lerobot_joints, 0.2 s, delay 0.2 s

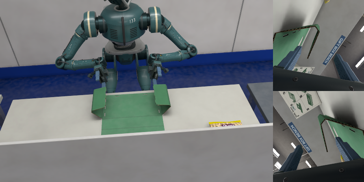R joints 24 43 -56 133 -37 -71 -1, 483 -158 96, 100 0 -4, -4 26 -97, 80. L joints 24 46 -54 133 -36 -68 1, 489 176 97, 100 0 -3, 3 26 96, 80. Torso joints 280. Base. Camera 1738 3 1123, -75 3 -66, 7 100 -4
{"right_j1.pos": 24.2, "right_j2.pos": 43.0, "right_j3.pos": -55.7, "right_j4.pos": 133.0, "right_j5.pos": -37.1, "right_j6.pos": -70.7, "right_j7.pos": -1.1, "right_grip.pos": 73, "left_j1.pos": 24.1, "left_j2.pos": 46.5, "left_j3.pos": -54.0, "left_j4.pos": 132.7, "left_j5.pos": -35.7, "left_j6.pos": -68.2, "left_j7.pos": 1.4, "left_grip.pos": 73, "t1.pos": 280.2, "forward.pos": 0.0, "left.pos": 0.0, "turn_left.pos": 0.0}

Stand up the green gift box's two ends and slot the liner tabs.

{"right_j1.pos": 22.3, "right_j2.pos": 41.1, "right_j3.pos": -48.2, "right_j4.pos": 139.9, "right_j5.pos": -24.8, "right_j6.pos": -76.9, "right_j7.pos": 7.6, "right_grip.pos": 73, "left_j1.pos": 22.3, "left_j2.pos": 45.3, "left_j3.pos": -46.5, "left_j4.pos": 139.8, "left_j5.pos": -22.2, "left_j6.pos": -74.5, "left_j7.pos": 9.7, "left_grip.pos": 73, "t1.pos": 279.9, "forward.pos": 0.0, "left.pos": 0.1, "turn_left.pos": 0.0}
